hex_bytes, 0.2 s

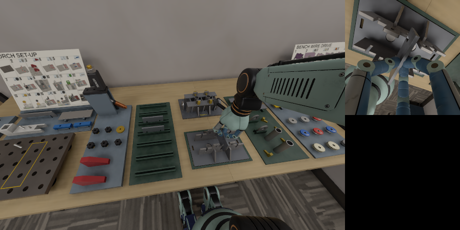R 218 424 251, 1 100 0, 100 -1 7, 1, tips 0 -12 144, 8 4 142, -2 4 144. Base. Camera 536, 0 77 64, 100 0 0

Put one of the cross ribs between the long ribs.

801800877800800800D59800800800800800800800800800800800800
